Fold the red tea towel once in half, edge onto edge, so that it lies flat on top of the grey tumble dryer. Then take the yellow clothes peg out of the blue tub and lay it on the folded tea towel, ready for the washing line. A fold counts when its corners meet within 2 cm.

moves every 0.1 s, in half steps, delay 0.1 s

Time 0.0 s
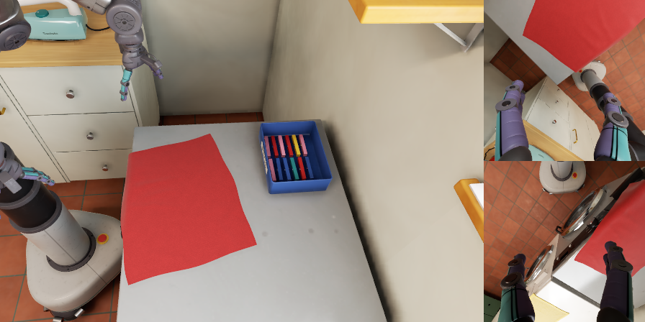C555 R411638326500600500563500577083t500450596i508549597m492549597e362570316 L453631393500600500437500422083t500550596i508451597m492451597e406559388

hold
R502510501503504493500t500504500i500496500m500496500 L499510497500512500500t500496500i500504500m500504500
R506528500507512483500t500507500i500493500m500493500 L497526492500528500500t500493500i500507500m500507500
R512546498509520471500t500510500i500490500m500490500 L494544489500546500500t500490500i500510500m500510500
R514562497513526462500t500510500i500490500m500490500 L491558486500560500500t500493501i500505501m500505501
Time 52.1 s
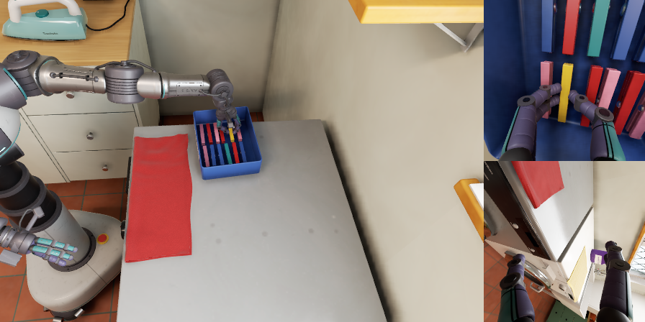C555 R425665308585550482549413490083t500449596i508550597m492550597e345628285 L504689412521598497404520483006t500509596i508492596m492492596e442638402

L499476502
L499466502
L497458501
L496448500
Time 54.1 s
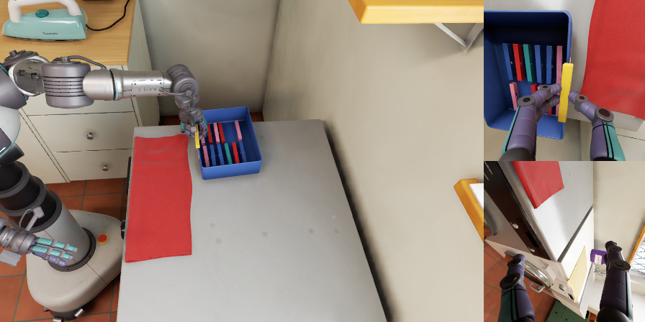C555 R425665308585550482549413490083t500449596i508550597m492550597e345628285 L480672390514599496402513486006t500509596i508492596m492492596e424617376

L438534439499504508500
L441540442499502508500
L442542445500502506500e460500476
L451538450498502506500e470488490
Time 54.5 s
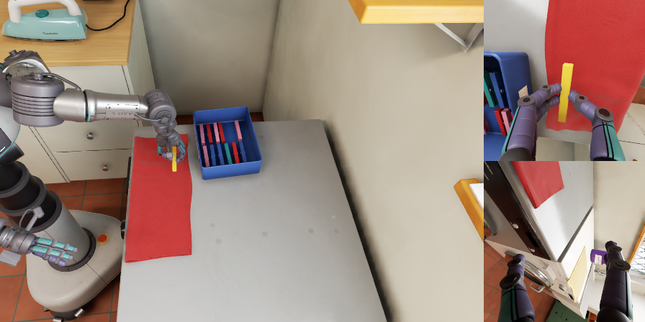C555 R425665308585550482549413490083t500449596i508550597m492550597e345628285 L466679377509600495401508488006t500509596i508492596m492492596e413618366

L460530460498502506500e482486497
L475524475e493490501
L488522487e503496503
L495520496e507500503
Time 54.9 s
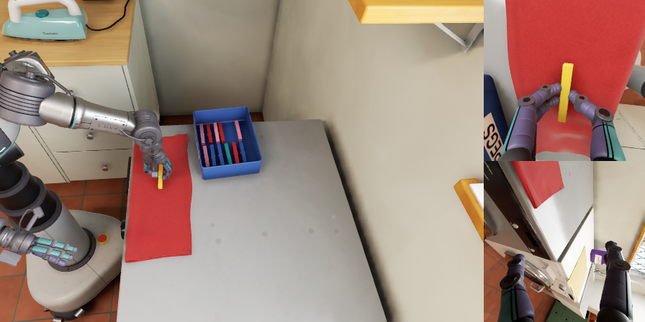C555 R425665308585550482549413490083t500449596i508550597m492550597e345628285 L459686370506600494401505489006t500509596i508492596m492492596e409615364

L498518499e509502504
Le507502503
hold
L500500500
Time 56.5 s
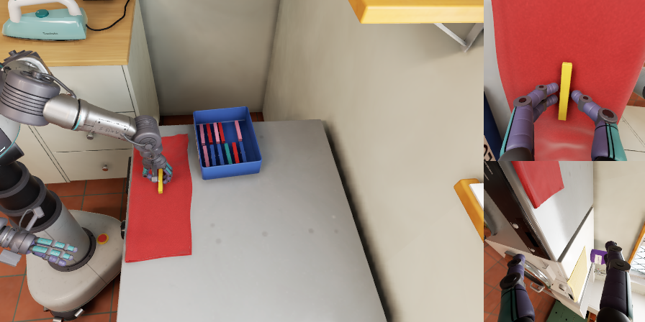C555 R425665308585550482549413490083t500449596i508550597m492550597e345628285 L459689369506600494401505489015t500514596i508488597m492488597e410616365

L499478502499500497500t500505500i500495500m500495500e493482508
L501458503500500494500t500507500i500493500m500492500e487464516
L504450512499498487500t500506500e483456521
L511454526497498480500i500496500m500496500e483454526
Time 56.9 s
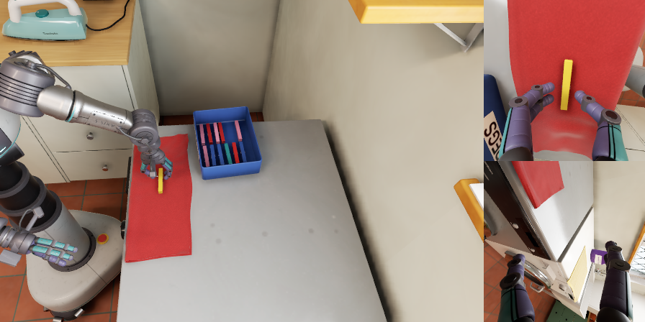C555 R425665308585550482549413490083t500449596i508550597m492550597e345628285 L459683370509599494401509489025t500519596i508483597m492482597e409612367

L526464549494496465500e491452538
L535474568493494452500e504448553
L529484563495494459500e513458555
L522492548498496471500e519468555
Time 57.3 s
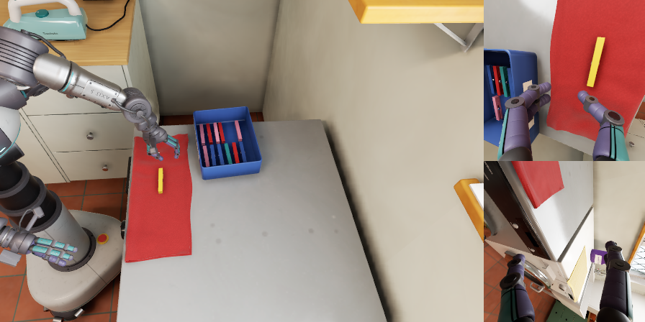C555 R425665308585550482549413490083t500449596i508550597m492550597e345628285 L465676381536593491408535485030t500521596i508480597m492480597e407601375

L522494537497498475500e528468576
L515500538499496480500e523482555
L515502545499496480500e506516481
L528504559497496471500
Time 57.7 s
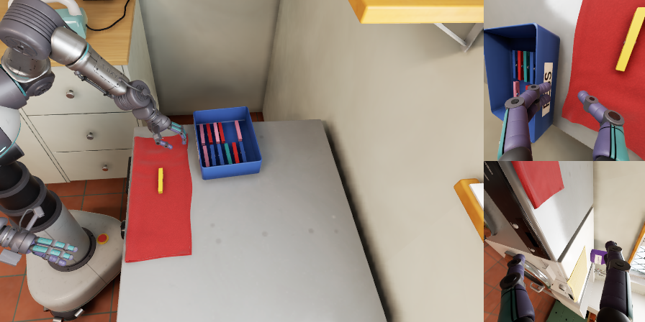C555 R425665308585550482549413490083t500449596i508550597m492550597e345628285 L469676390551586492415549481030t500521596i508480597m492480597e412595388

L539502565498496462500
L533500558498498467500
L522500541498498478500
L510500519
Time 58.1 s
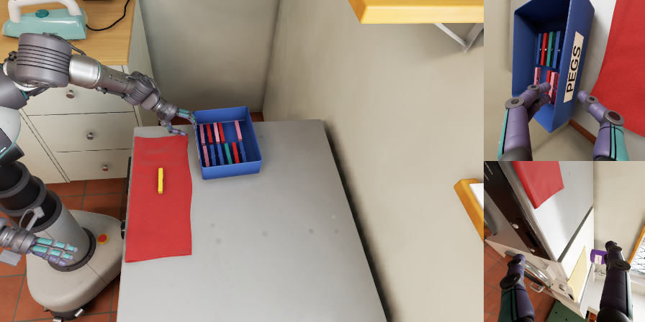C555 R425665308585550482549413490083t500449596i508550597m492550597e345628285 L475676402570571491429567479030t500521596i508480597m492480597e416605378

L502500505
hold
hold
L510512502
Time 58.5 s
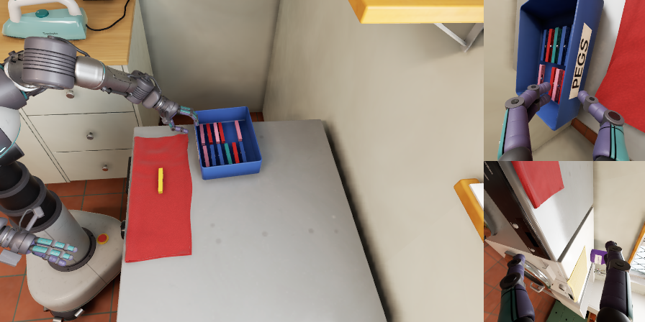C555 R425665308585550482549413490083t500449596i508550597m492550597e345628285 L476676404571570492430568478030t500521596i508480597m492480597e418607379

L520522504501500498500
L516526502
L506524500
L502514501
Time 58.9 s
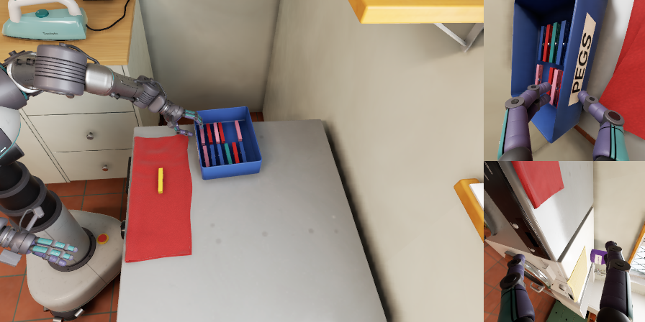C555 R425665308585550482549413490083t500449596i508550597m492550597e345628285 L479681404572569492431569479030t500521596i508480597m492480597e422611379

hold
hold
Lt500498500i500502500m500502500
Lt500495500i500505500m500505500
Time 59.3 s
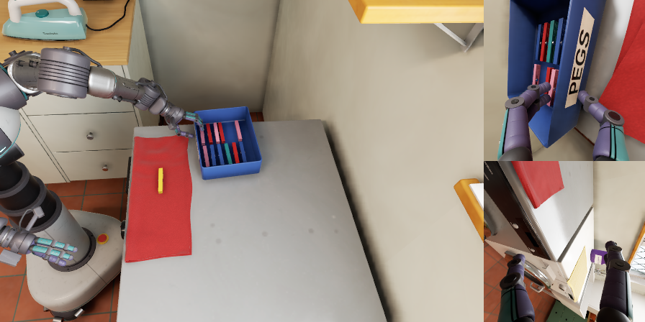C555 R425665308585550482549413490083t500449596i508550597m492550597e345628285 L479682404572569492431569478030t500521596i508480597m492480597e423613378

Lt500495500i500505500
Lt500495500i500505500m500505500
Lt500495500i500505500m500505500
Lt500495500i500505500m500505500
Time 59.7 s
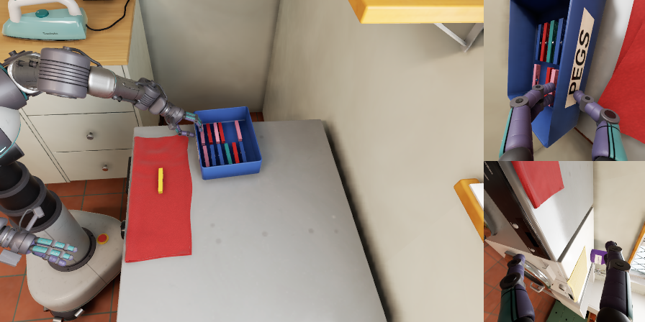C555 R425665308585550482549413490083t500449596i508550597m492550597e345628285 L479682404572569492431569478019t500515596i508485597m492485597e423612378

Lt500495500i500505500m500505500
Lt500495500i500505500m500505500
Lt500495500i500505500m500505500
Lt500500499i500506500m500505500
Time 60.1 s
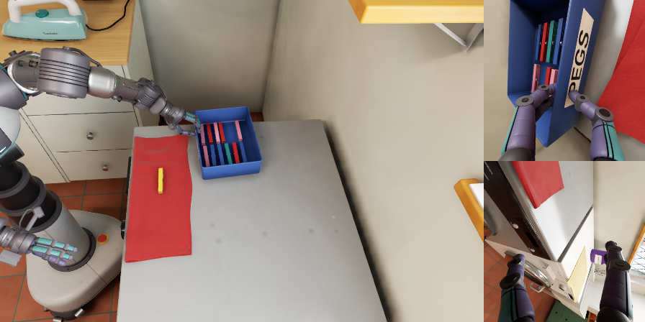C555 R425665308585550482549413490083t500449596i508550597m492550597e345628285 L479682404572569492431569478008t500510596i508491597m492491597e423612378

Lt500501500i500504500m500505500
Li500501500m500506500
Lt500497499i500503498m500502499
Lt500492497i500506497m500503498
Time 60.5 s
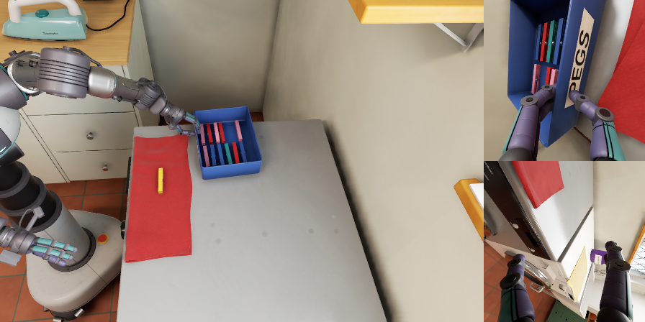C555 R425665308585550482549413490083t500449596i508550597m492550597e345628285 L479682404572569492431569478005t500511596i508493598m492495598e423612378

Lt500489495i500509496m500506496
Lt500488495i500509496m500507496
L503500499i500509496
L521500496t500490495
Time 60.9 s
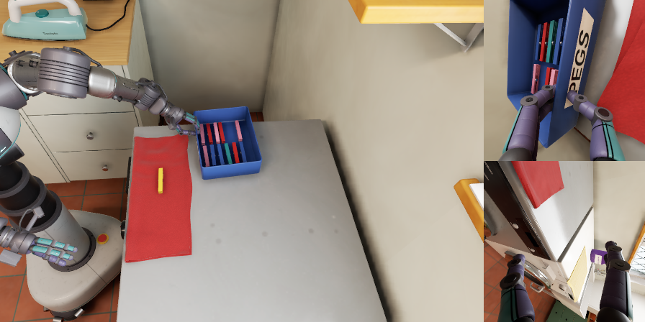C555 R425665308585550482549413490083t500449596i508550597m492550597e345628285 L479682404572569492431569478002t500508596i508494597m492495596e423612378

L540498490m500508496
L556498488
L565498487e524514520
L571500485e527516524
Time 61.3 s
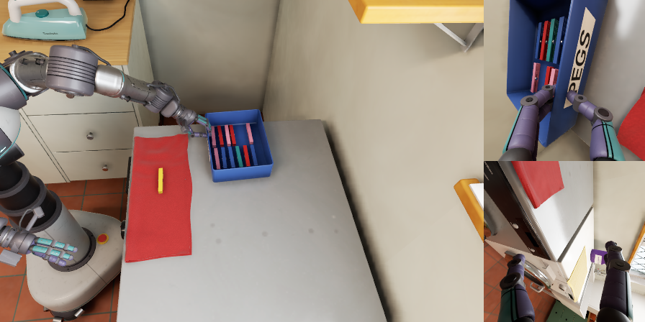C555 R425665308585550482549413490083t500449596i508550597m492550597e345628285 L489682402571569492431569478002t500508595i508494597m492495596e426613381

L571500485e530516533
L571500485e530516542
L569500484499500502500e533518552
L566500485e532524554
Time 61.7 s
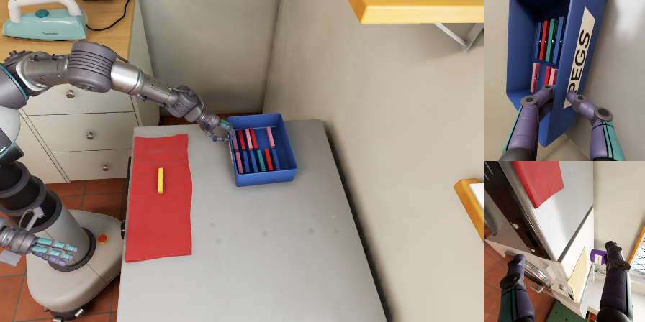C555 R425665308585550482549413490083t500449596i508550597m492550597e345628285 L504682399571570492430569478001t500507595i508494597m492495596e432617389

L567496488499500497500e528542528
L566496490500500496500
L565496487
L553496487
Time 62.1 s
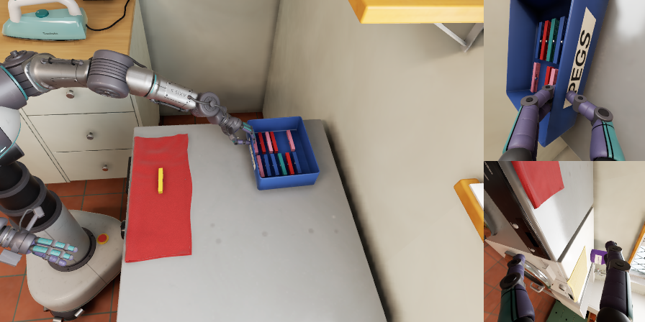C555 R425665308585550482549413490083t500449596i508550597m492550597e345628285 L519682397572569492431569478002t500507595i508494597m492495596e438626395

L539498488
L523498492
L509498495500500500500
Lt500492497i500509496m500509496
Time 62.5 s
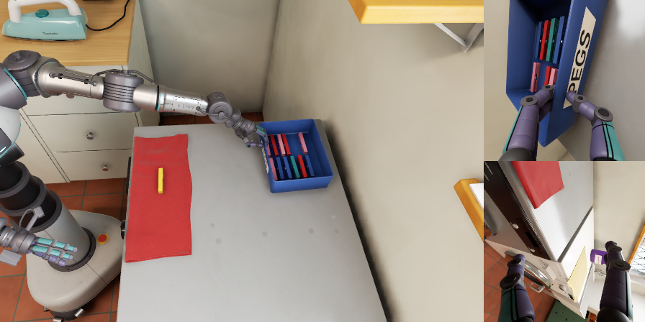C555 R425665308585550482549413490083t500449596i508550597m492550597e345628285 L526682395572569492431569478001t500507595i508494597m492495596e441641397

hold
hold
hold
hold
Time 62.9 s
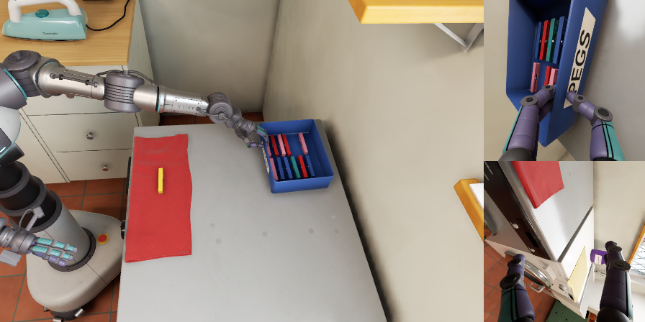C555 R425665308585550482549413490083t500449596i508550597m492550597e345628285 L526682395571570492431569478002t500507595i508494597m492495596e441642398

L500496500
hold
hold
Li500508496m500508496
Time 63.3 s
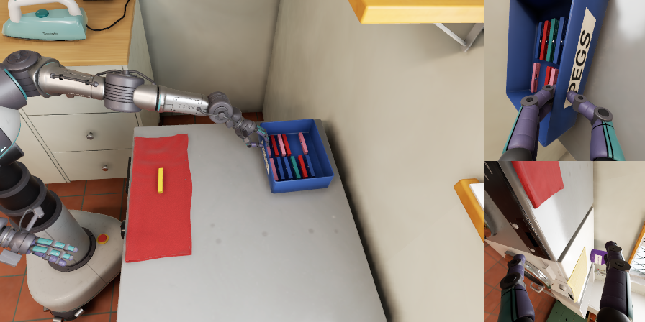C555 R425665308585550482549413490083t500449596i508550597m492550597e345628285 L526682395571570492431569478002t500508595i508494597m492495596e441641398

Lt500496499i500504499m500504499
Lt500501500i500499500m500499500
hold
Lt500501500
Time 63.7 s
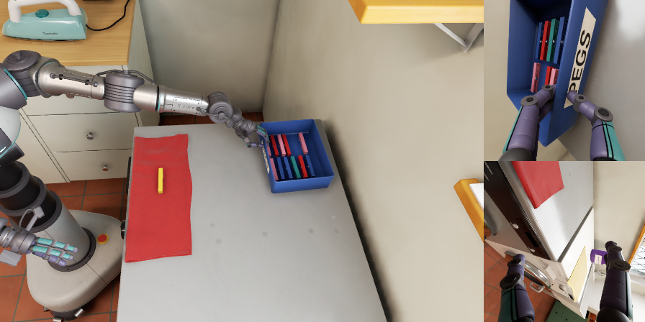C555 R425665308585550482549413490083t500449596i508550597m492550597e345628285 L526682395571570492431569478004t500509596i508493597m492494597e441641398

Li500499500m500499500
Lt500502500i500498500m500498500
Lt500506500i500493500m500493500
Lt500508500i500493500m500493500
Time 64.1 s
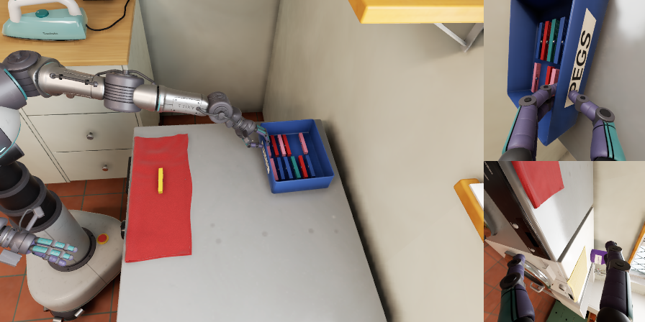C555 R425665308585550482549413490083t500449596i508550597m492550597e345628285 L526682395572569492431569478007t500511596i508492597m492492597e441641398

Lt500505500m500494500
Lt500501500
Li500499499
hold
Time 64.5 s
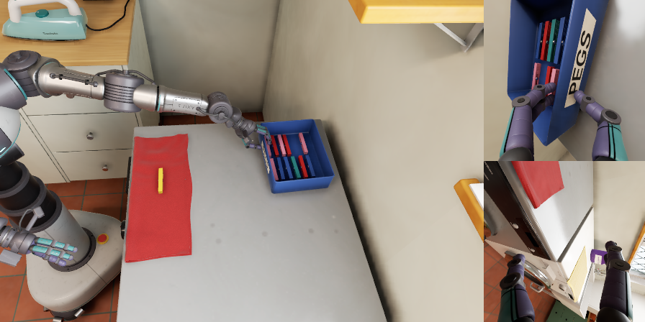C555 R425665308585550482549413490083t500449596i508550597m492550597e345628285 L526682395572569492431569478019t500516596i508486597m492486597e441641398

L500482500
L497458501t500501500i500499500m500499500
L490440504t500504500i500495500m500495500
L479436509t500508500i500492500m500492500
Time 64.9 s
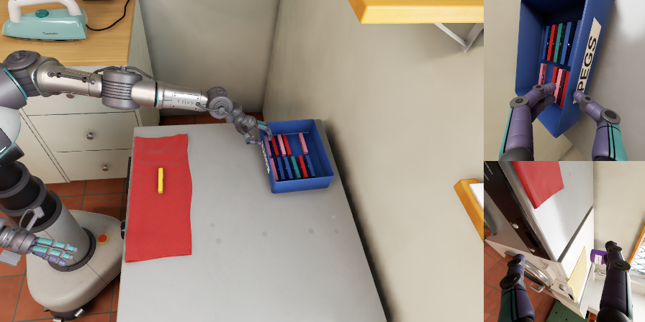C555 R425665308585550482549413490083t500449596i508550597m492550597e345628285 L526676395572569492431569478020t500516596i508485596m492485597e441638397

L463442524500502500500t500510500i500489500m500490500
L439452540500506500500t500511500i500489500m500489500
L422458551500508500500t500512500i500488500m500488500e453378531
L411460555500508500500t500512500i500488500m500488500e446386554
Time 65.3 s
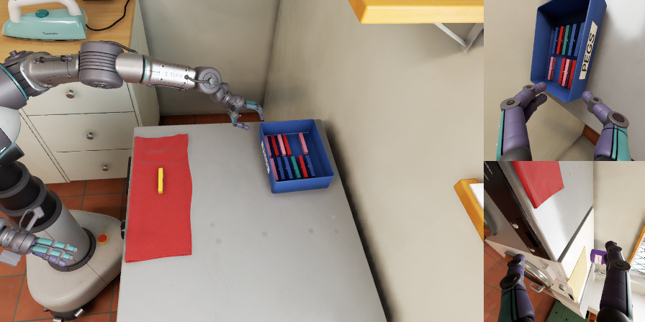C555 R425665308585550482549413490083t500449596i508550597m492550597e345628285 L516664401572569490431569480042t500527596i508474597m492474597e435619394

L409460556502510501500t500512500i500488500m500488500e441402562
L410458559502510501500t500512500i500488500m500488500
L413458556500508500500t500511500i500488500m500488500
L416462553499508502500t500510500i500490500m500490500e435450532
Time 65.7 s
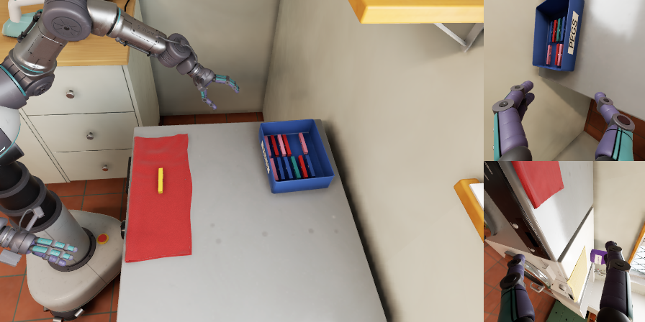C555 R425665308585550482549413490083t500449596i508550597m492550597e345628285 L496655413571569485429569485072t500542596i508459597m492459597e422598406

L431468544e449468503
L449476531500504500500e466480489
L471486519m500499500e483490489
L488494508
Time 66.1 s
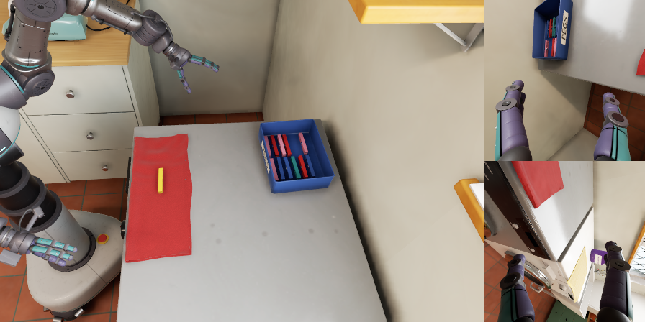C555 R425665308585550482549413490083t500449596i508550597m492550597e345628285 L483649421570569482429569488083t500550596i508451597m492451597e411589409

hold
hold
hold
hold
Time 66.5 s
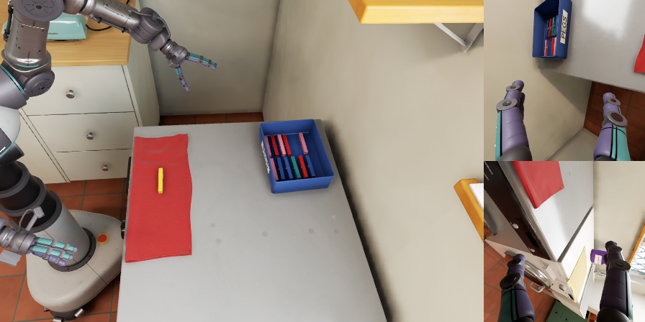C555 R425665308585550482549413490083t500449596i508550597m492550597e345628285 L482648422570569482429569488083t500550596i508451597m492450597e410589409

hold
hold
hold
hold
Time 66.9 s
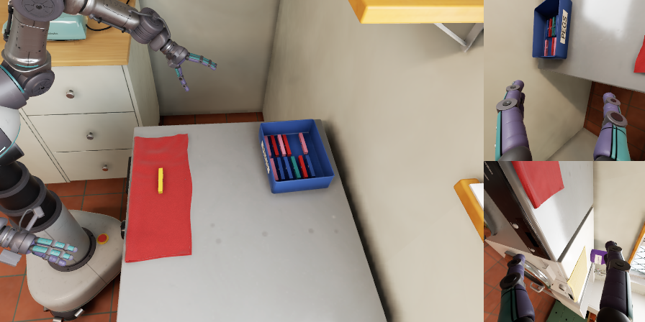C555 R425665308585550482549413490083t500449596i508550597m492550597e345628285 L482649422570569482429569488083t500550596i508451597m492450597e410589409

hold
hold
hold
hold
